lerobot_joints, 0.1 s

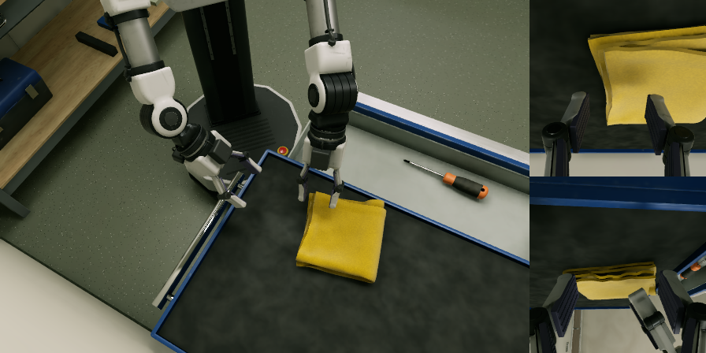R joints 128 -8 87 76 -33 -108, 701 -80 1035, 39 51 -77, -79 61 0, 70. L joints 121 -16 64 27 -30 -40, 763 50 1026, 42 -21 -88, 56 82 7, 50. Torso joints 700. Camera 1087 -117 1766, -47 9 -88, 28 96 -5
{"right_j1.pos": 128.5, "right_j2.pos": -7.8, "right_j3.pos": 87.1, "right_j4.pos": 75.5, "right_j5.pos": -32.9, "right_j6.pos": -108.3, "right_grip.pos": 73, "left_j1.pos": 121.0, "left_j2.pos": -16.4, "left_j3.pos": 64.2, "left_j4.pos": 27.0, "left_j5.pos": -30.3, "left_j6.pos": -39.7, "left_grip.pos": 52, "t1.pos": 699.7}

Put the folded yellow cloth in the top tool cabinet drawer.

{"right_j1.pos": 128.5, "right_j2.pos": -7.8, "right_j3.pos": 87.1, "right_j4.pos": 75.5, "right_j5.pos": -32.9, "right_j6.pos": -108.3, "right_grip.pos": 73, "left_j1.pos": 117.6, "left_j2.pos": -17.7, "left_j3.pos": 56.6, "left_j4.pos": 16.6, "left_j5.pos": -32.1, "left_j6.pos": -29.4, "left_grip.pos": 52, "t1.pos": 699.7}
